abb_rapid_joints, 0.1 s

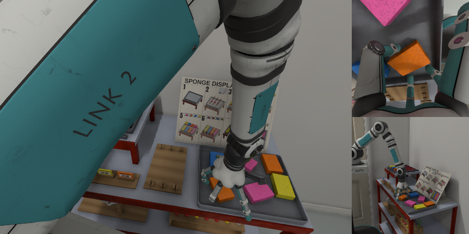R joints 33 44 115 10 20 -163, 456 -242 38, 5 4 -100, -51 86 1, 80, tips 0 -48 147, 113 -36 129, 28 39 147, -28 39 147, -113 -37 129. Torso joints 759. Base. Camera 99 -156 596, 76 20 -62, 29 -96 5
MoveAbsJ [33.3,44.1,114.6,9.7,20.3,-162.9], vmax, fine, tool0;
g_MoveTo 79.8;
Set_thumb [0.0,-47.9,146.6];
Set_index [112.6,-36.5,129.1];
Set_middle [28.0,38.6,146.8];
Set_ring [-28.1,38.9,146.7];
Set_little [-112.6,-36.7,129.1];
Set_torso [758.6];
Set_base [0.0,0.0,0.0];

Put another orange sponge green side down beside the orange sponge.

MoveAbsJ [33.3,44.6,114.5,9.8,19.8,-163.0], vmax, fine, tool0;
g_MoveTo 80.3;
Set_thumb [0.0,-48.5,146.6];
Set_index [112.7,-36.4,129.0];
Set_middle [28.2,38.7,146.8];
Set_ring [-28.2,39.1,146.7];
Set_little [-112.7,-36.7,129.0];
Set_base [0.1,0.1,0.0];
